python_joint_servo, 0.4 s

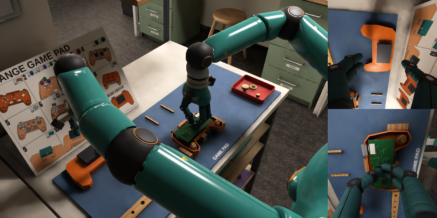R joints 129 52 -89 97 -73 83 71, 504 -63 72, 0 0 -100, -100 2 0, 0, tips 0 -8 145, 12 7 145, -12 7 147. L joints 132 47 -106 46 -60 88 22, 672 212 104, 0 0 -100, 100 -2 0, 88, tips 0 53 146, 12 -52 147, -12 -52 147. Torso joints 381. Base. Camera 147 525 720, 47 -58 -66, -78 -63 0
right.servo_j([2.252, 0.908, -1.546, 1.690, -1.270, 1.450, 1.248])
right.gripper.move(0.000)
right.move_thumb(0.000, -0.008, 0.145)
right.move_index(0.012, 0.007, 0.145)
right.move_middle(-0.012, 0.007, 0.147)
left.servo_j([2.297, 0.813, -1.849, 0.801, -1.053, 1.535, 0.378])
left.gripper.move(0.088)
left.move_thumb(0.000, 0.053, 0.146)
left.move_index(0.012, -0.052, 0.147)
left.move_middle(-0.012, -0.052, 0.147)
torso.move(0.381)
base.move(0.000, 0.000, 0.000)

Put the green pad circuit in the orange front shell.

right.servo_j([2.270, 0.916, -1.533, 1.678, -1.251, 1.476, 1.236])
right.gripper.move(0.008)
right.move_thumb(0.000, -0.013, 0.145)
right.move_index(0.012, 0.013, 0.146)
right.move_middle(-0.012, 0.012, 0.147)
left.servo_j([2.259, 0.826, -1.851, 0.852, -1.067, 1.477, 0.401])
